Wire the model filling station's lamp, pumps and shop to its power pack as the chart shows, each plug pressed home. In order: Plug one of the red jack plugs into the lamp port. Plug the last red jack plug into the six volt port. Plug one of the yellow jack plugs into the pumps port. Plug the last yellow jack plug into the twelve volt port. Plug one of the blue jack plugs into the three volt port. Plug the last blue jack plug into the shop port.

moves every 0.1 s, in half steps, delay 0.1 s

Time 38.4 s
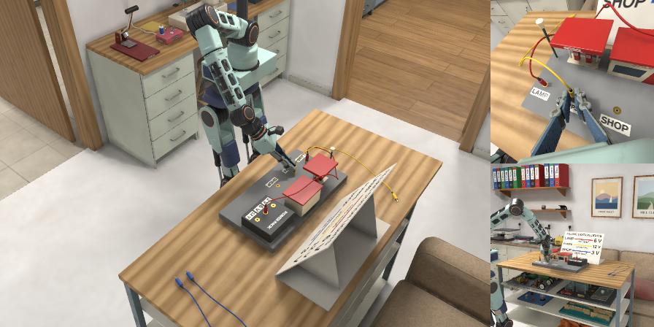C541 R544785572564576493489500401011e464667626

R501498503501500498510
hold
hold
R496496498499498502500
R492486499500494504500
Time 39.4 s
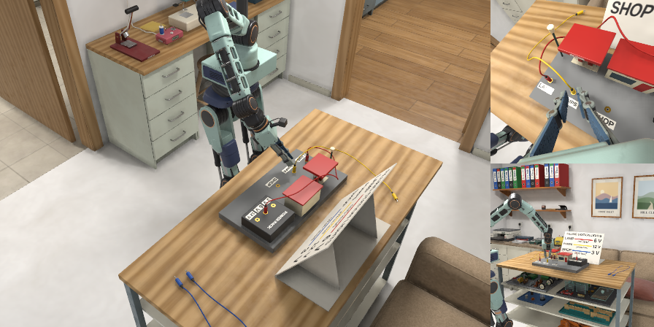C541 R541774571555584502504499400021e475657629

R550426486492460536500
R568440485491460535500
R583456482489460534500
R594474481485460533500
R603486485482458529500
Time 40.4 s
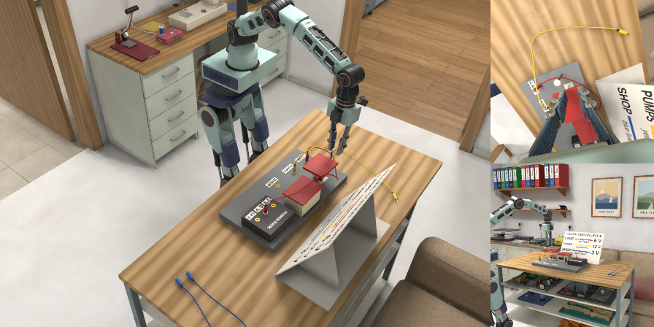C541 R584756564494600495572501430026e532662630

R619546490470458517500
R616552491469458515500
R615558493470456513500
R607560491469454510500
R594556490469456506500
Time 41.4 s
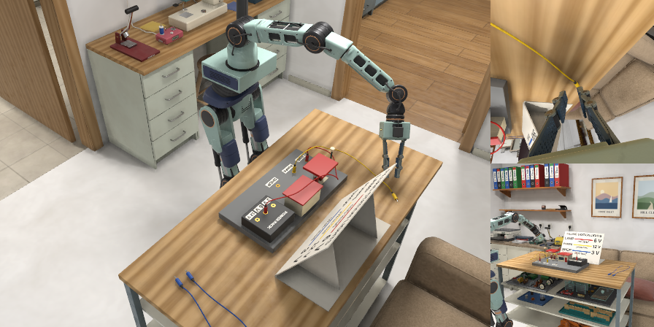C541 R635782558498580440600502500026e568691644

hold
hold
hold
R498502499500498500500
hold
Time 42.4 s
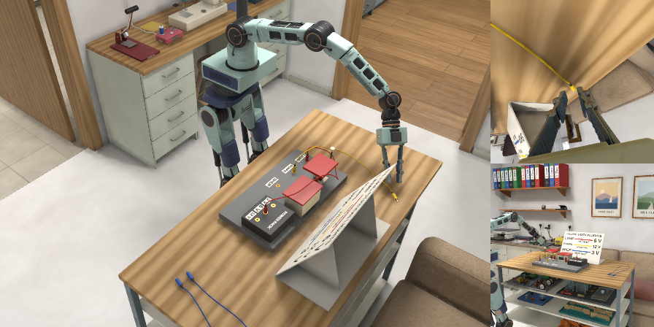C541 R636787555506573432600501509026e570691646

R501532470482488496500
R501528487492494499500
R500522496
R500516496
R499508497
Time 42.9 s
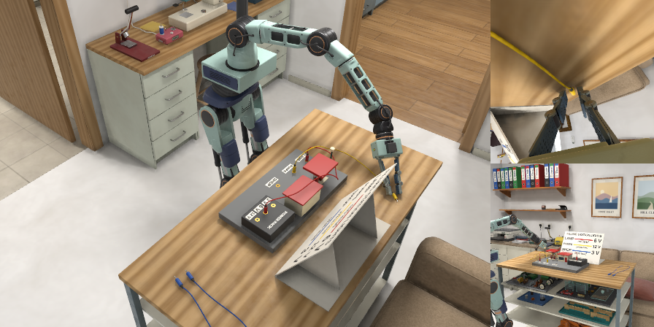C541 R636794549513564425599501517026e573698648

hold
hold
R498506499500500500490
R498506499500500500490
R500506500502500501476
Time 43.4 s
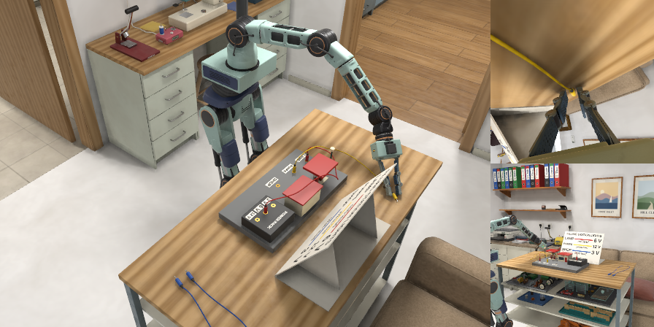C541 R636795548513564424599501517020e573699648

hold
hold
hold
hold
R498498499
R499488497
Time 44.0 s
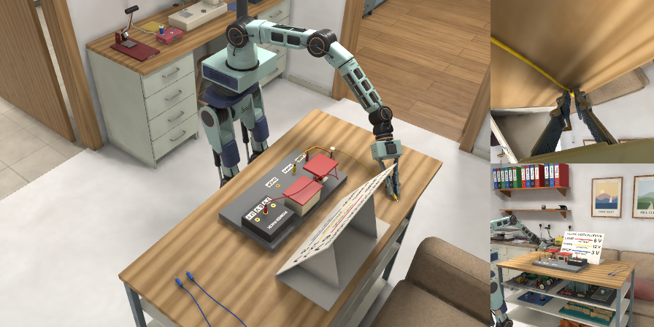C541 R636795548513564424598501517011e573699648

R500470496506500501500
R501458494511500500500
R501458492513500501500
R499470493512500503500
R500480496508500501500
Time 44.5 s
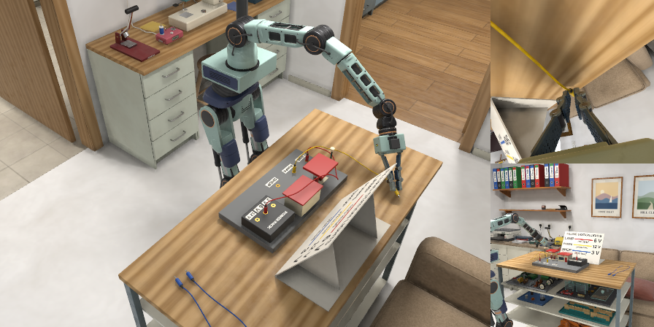C541 R636787547512570429599500517011e569694644

hold
hold
hold
R496494509504504502500
R488486521510512502500
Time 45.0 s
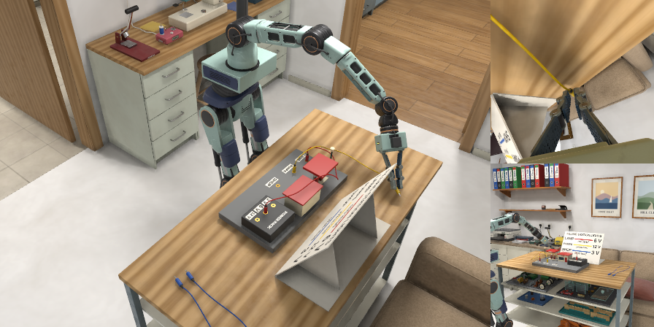C541 R636785547511572431599500517011e567692642

R475474541516520503500
R458466560521528503500
R443464577523532502500
R435466585525534503500
R430468587523534502500
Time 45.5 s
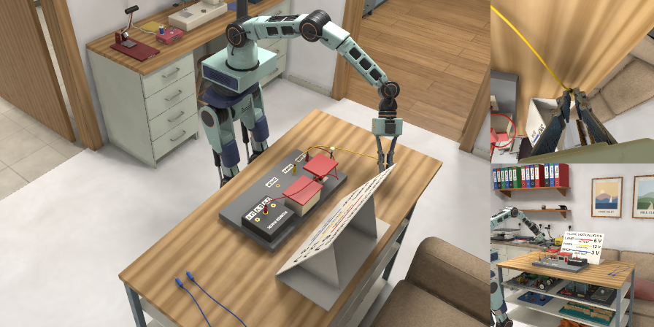C541 R626777562497582443600500495011e564680644

R427470588522534499500
R421468592523536497500
R420468589523536497500
R418470579522536495500
R410470573523538493500
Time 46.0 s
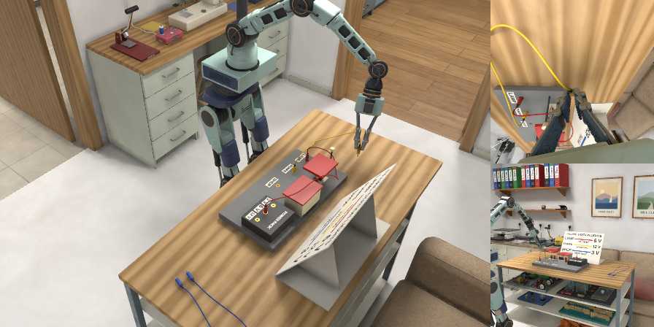C541 R606768586485592463593501464011e554659649

R403466568524538491500
R402466561525540489500
R401472550524542487500
R401476534524544487500
R400478516523544484500
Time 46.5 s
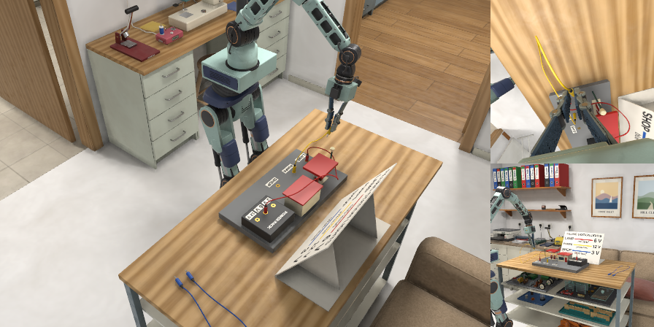C541 R580760603488598488574501433011e534641654

R400480499520542480500
R399484476517542477500
R398488454515544476500
R408492436514542478500
R420494424512540479500
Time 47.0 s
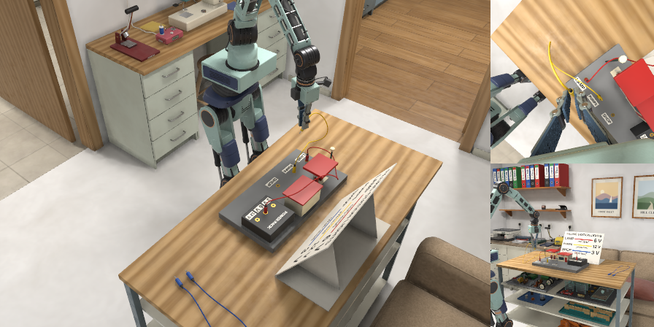C541 R556755599505600504545502411011e513633654

R423498413507538479500
R423502408505536478500
R426504405503534479500
R430506402500534480500
R436508394497534481500
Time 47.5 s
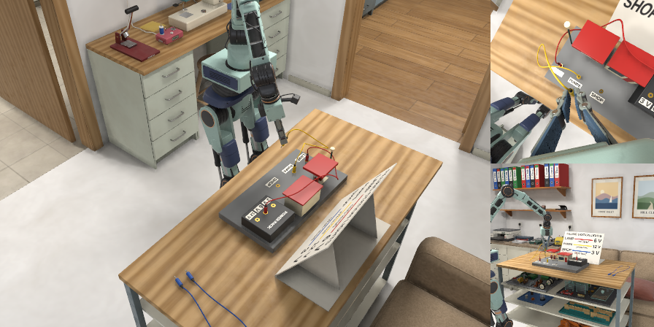C541 R533755573529595506509503400011e498639643

R440510390497534481500
R444512391497534481500
R447512395496534480500
R452514397493534481500
R457518397492534483500
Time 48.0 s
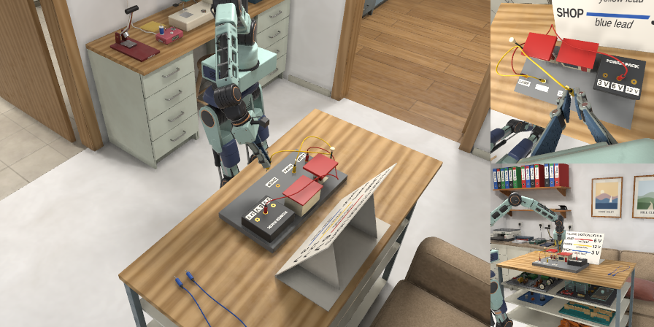C541 R518757544546589493479503402011e485654629

R460520394492536483500
R465522392491538485500
R475524399491536487500
R488528411491534487500
R496530426492530490500
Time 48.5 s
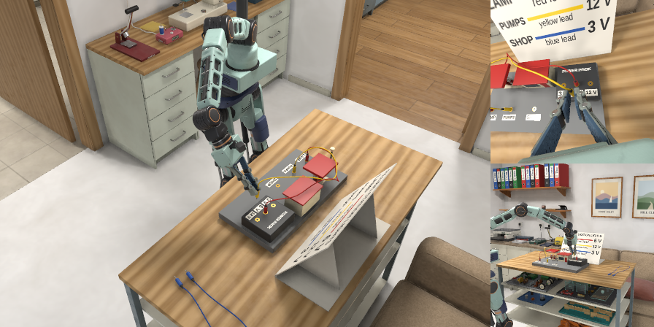C541 R508763519552581474452503412011e478672618

R501528444493526492500
R507520466494518495500
R510512483496510498500
R508504493
R505502498500502500500
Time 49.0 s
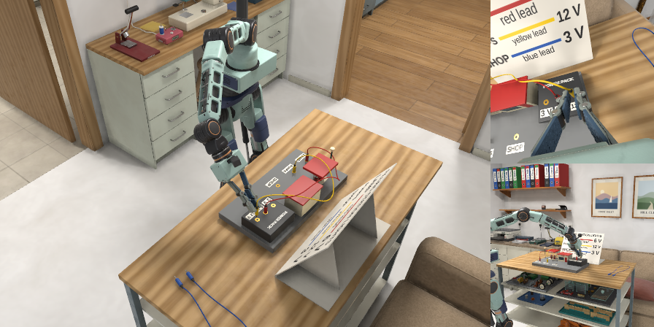C541 R508769505551576460436502423011e478681615

hold
hold
hold
R501504498
R502508496
R502514496
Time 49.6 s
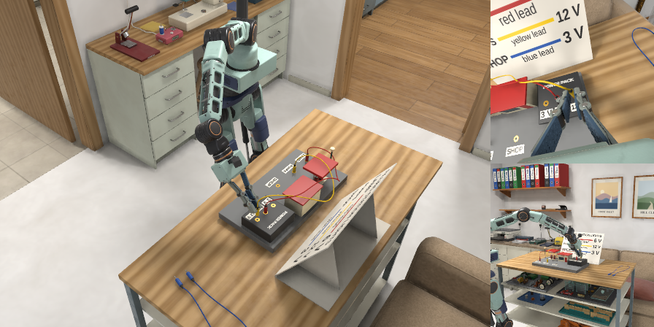C541 R508769505551576459435502424011e478681614

R501516498
R501514498
R501510498
R501510498
hold
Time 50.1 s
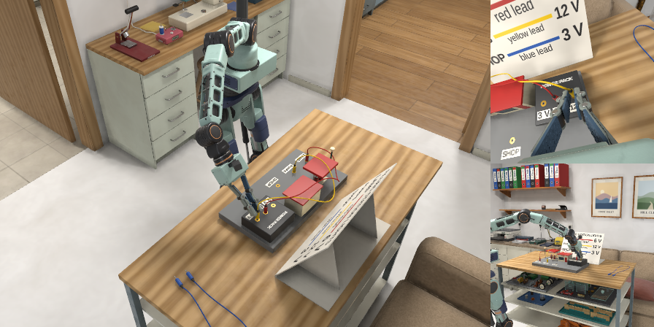C541 R509772505551576459435502424011e478684614

hold
hold
R502508501
R502516501
R500522500
R498524499
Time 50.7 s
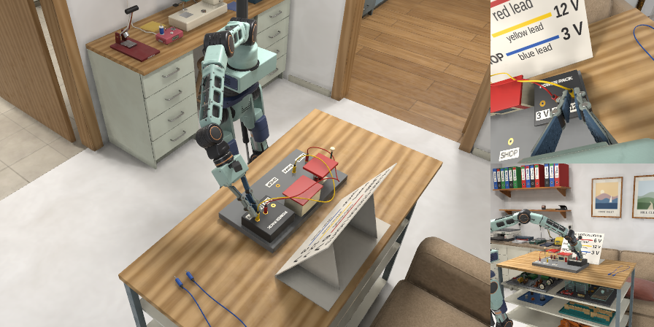C541 R509773504551576459435502424011e478685613

R498522499
hold
R500512500
R500506500
R500502500
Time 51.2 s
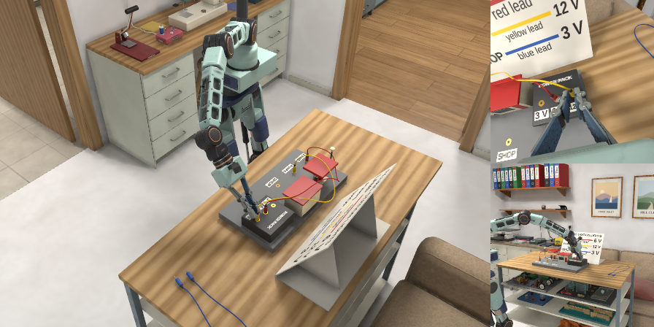C541 R509775504551575459435502424011e477686613

R500500500
hold
hold
R501500498500500500515
R500500500500500500510
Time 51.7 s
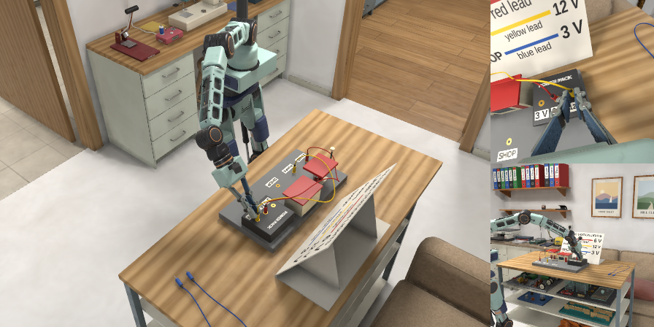C541 R509774504551576459435502424011e478685613

hold
hold
R499496502
R497492507503500503500
R493482521506502507500
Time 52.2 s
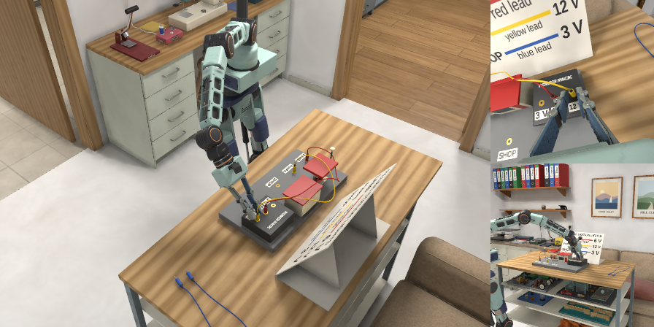C541 R509774505551576459435502424021e478685613

R493474539511504514500
R501468560516504518500
R518466581521506522500
R531466597524506524500
R543468605524506524500
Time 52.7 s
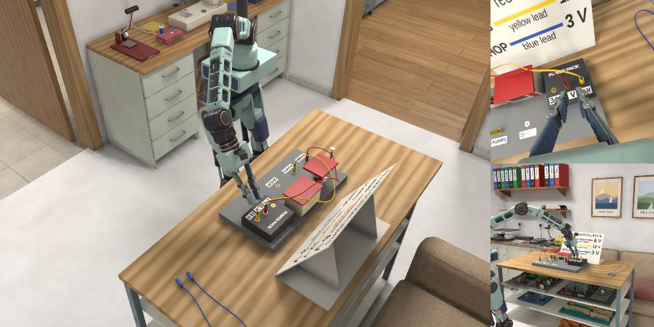C541 R509768517539586467432502427021e486667619

R548472607526506525500
R549472606526504525500
R550472604524502524500
R546474598523502521500
R533480577519502515500
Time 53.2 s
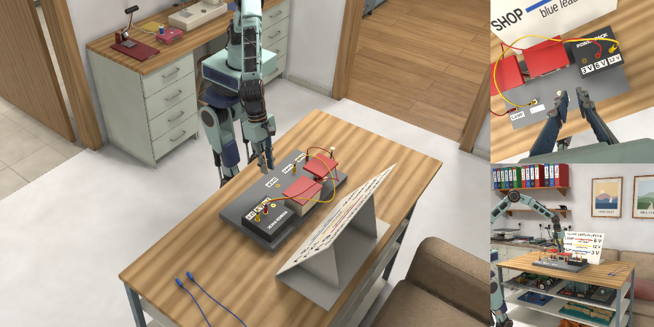C541 R522759546518597484428502430021e506648633

R521486551515500511500
R509492528510500507500
R503498512
R501500503502500501500
hold
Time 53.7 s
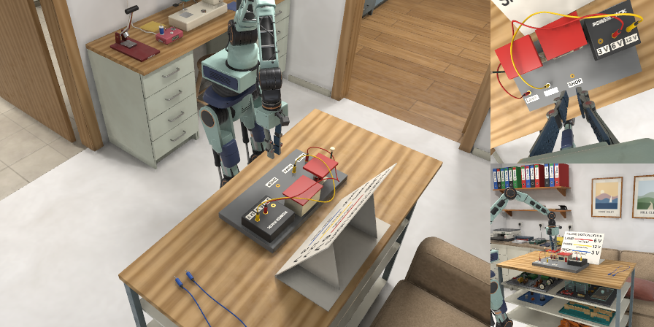C541 R527756558509599495427503431021e513644639

hold
hold
B500498500
B500496500
B500494500
B500492500
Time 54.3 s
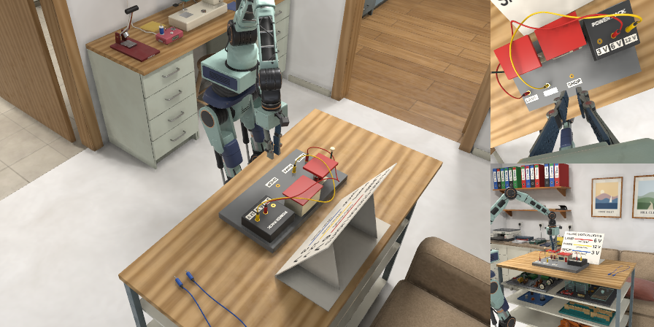C541 R526756557508600495427503431021e513644638

B500491500
B500489500
B500487500
B500485500
B500483500
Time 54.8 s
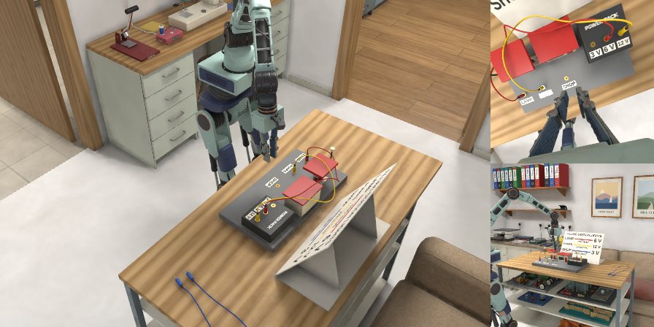C541 R523756553508600495427503431021e509644634

B500482500
B500480500
B500479500
B500477500
B500475499
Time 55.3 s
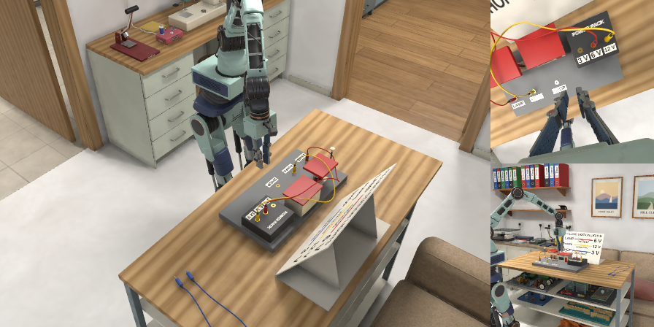C541 R516756544508600495427503431021e503644626

B500473499
B500472500
B500471500
B500469500
B500468500
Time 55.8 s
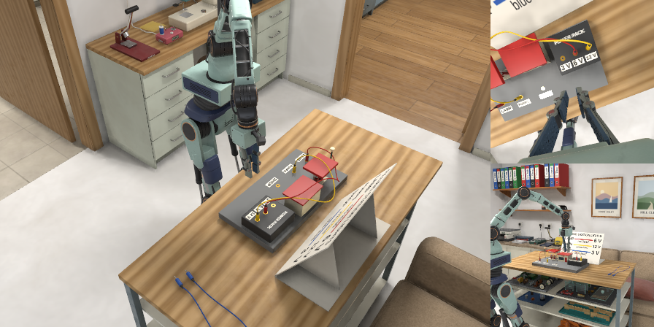C541 R506756532508600495427503432021e494644614

B500468500
B500466500
B500465500
B500463500
B500464500
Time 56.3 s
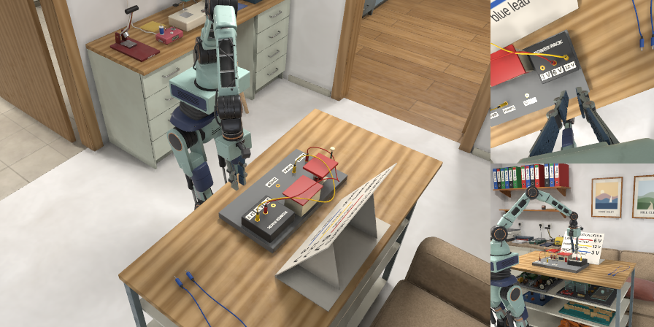C541 R495756518508600495427503432021e482644600

B500463500
B500462499
B500461499
B500461500
B500461500
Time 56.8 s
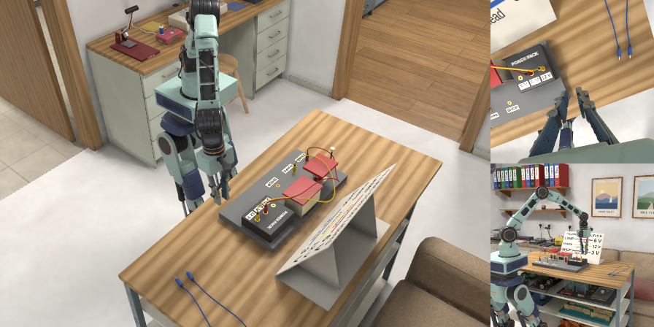C541 R481756501508600495427503432021e469644584

B500460500
B500459500
B500460500
B500460500
B500459500
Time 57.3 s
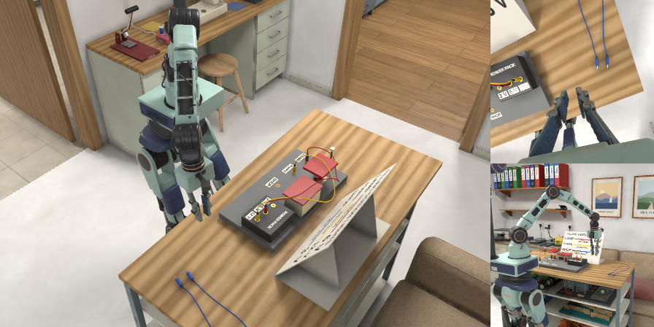C541 R468756484508600495427503432021e456644567

B500458499
B500459499
B500460500
B500461500
B500461500
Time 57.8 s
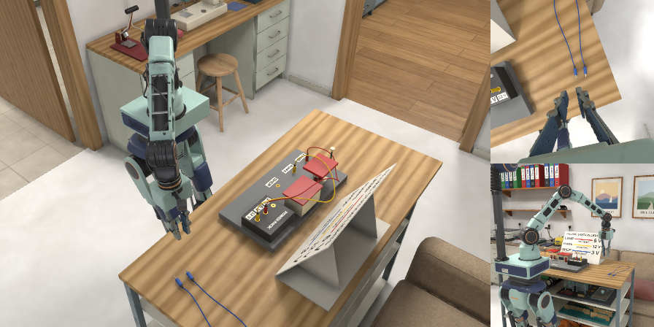C541 R454756467508600495427503432021e442644549

B500462500
B500462500
B500463500
B500463500
B500464499
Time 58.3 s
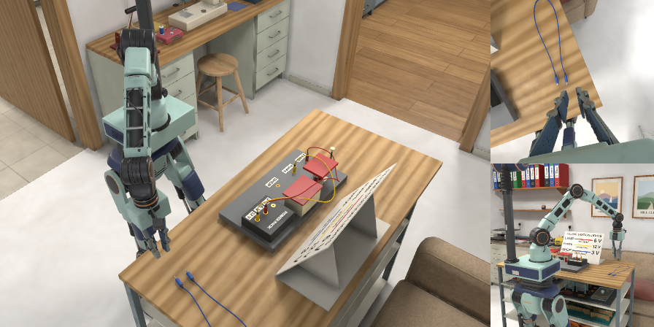C541 R441756450508600495427503432021e428644533

B500465499
B500467500
B500468500
B500469500
B500470500
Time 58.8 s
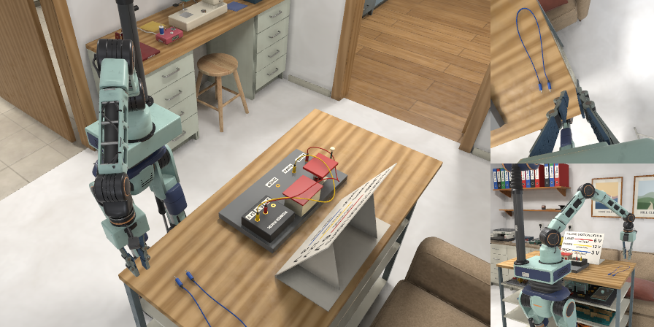C541 R429756436508600495427503432021e417644518

B500471500
B500473500
B500474500
B500476500
B500478500
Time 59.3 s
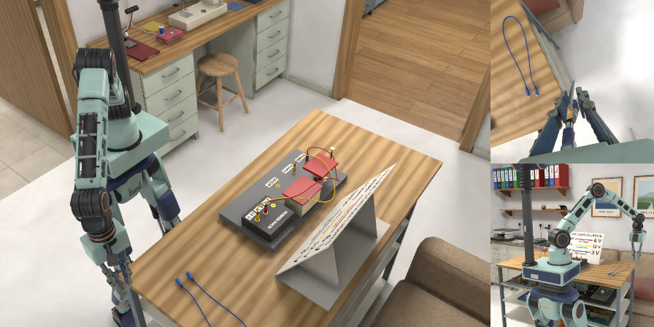C541 R419756424508600495427503432021e407644506

B500479500
B500480500
B500482500
B500483500
B500486499
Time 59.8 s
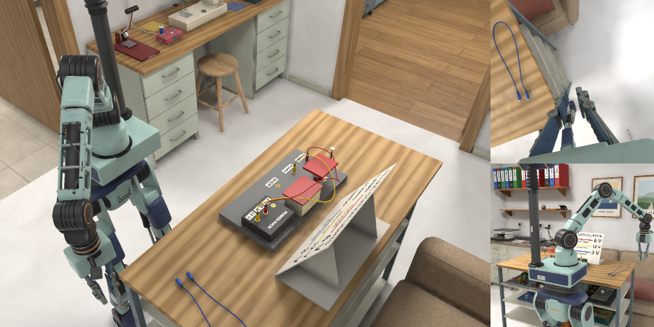C541 R412756415508600495427503432021e400644497

B500488499
B500489500
B500491501
B500493500
B500495500
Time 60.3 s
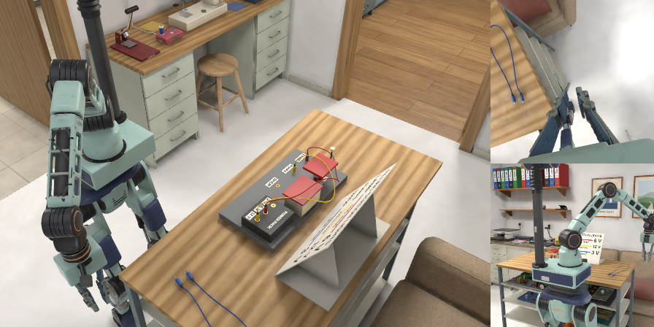C541 R409756411509600495427503432021e396644492

B500497500
hold
hold
R516506509503500503500
R532512521507502510505
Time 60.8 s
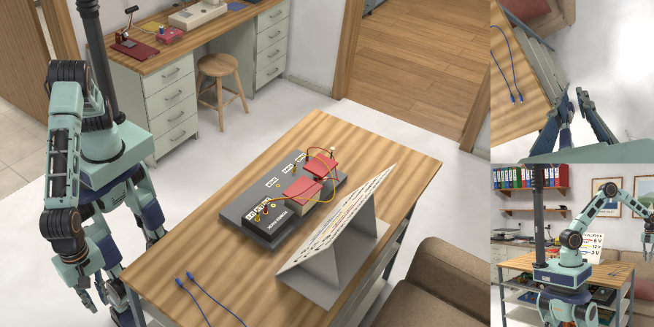C541 R408756410508600495427503432021e395644491

R561524539513502515500
R585532554518504519500
R600538565519504522500
R603540568520506520500
R602542575522506519500
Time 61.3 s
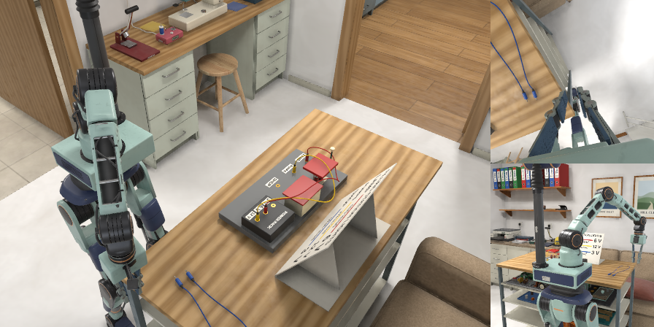C541 R429764423493599509424501435026e410649491

R604546576522506519500
R604550571522506519500
R604552567523506517500
R588552557524506515500
R569548547520506514500
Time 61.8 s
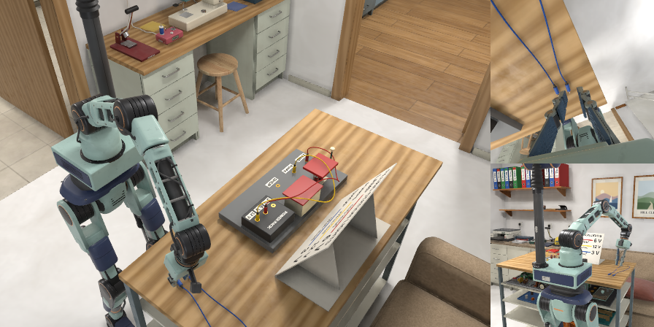C541 R457777442476592531421500439026e431668488

R544536533516504509500
R522522519509502504500
R506510507504502502500
hold
hold
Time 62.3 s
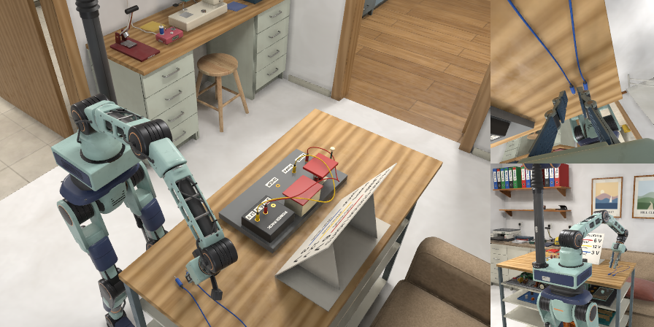C541 R465784449471587541419500442026e438685485

hold
hold
hold
R497508507507500503500
R490518517514500508500
R485530524518500513500
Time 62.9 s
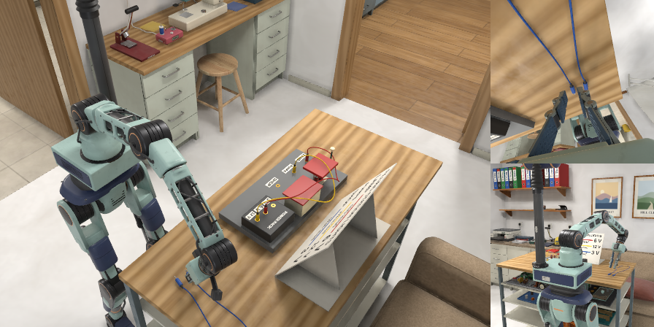C541 R465784449471586542419501442026e438687485

R484534526518500515500
R486534520513500510500
R493530510507500503500
R496522505
R497516503
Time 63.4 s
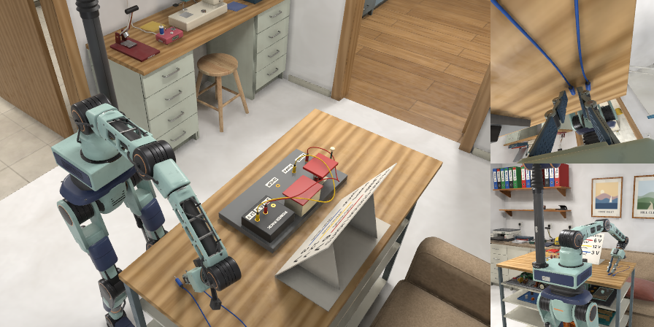C541 R461793455463577553419501442026e439701482

hold
hold
R499506502500500500474
hold
hold
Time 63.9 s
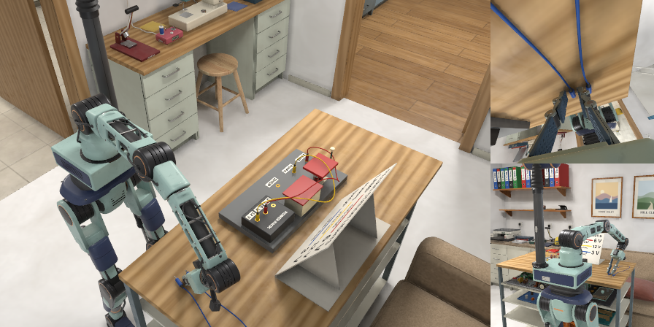C541 R461794455463577553419501442025e439702482

hold
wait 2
R502502501
R502498501
R501488503
R500472504495500498500
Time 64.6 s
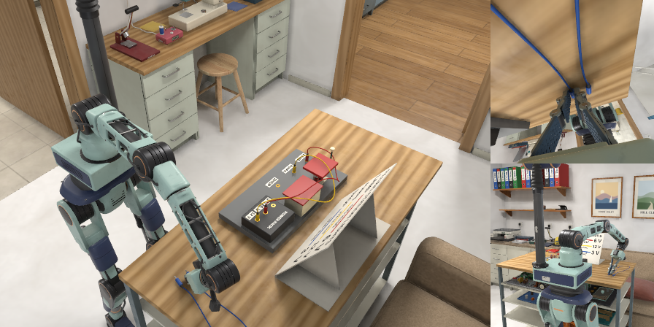C541 R461794455463577553419501442011e439702482

R498462504490500493500
R496460505488500492500
R496468505492500494500
R498482504495500496500
hold
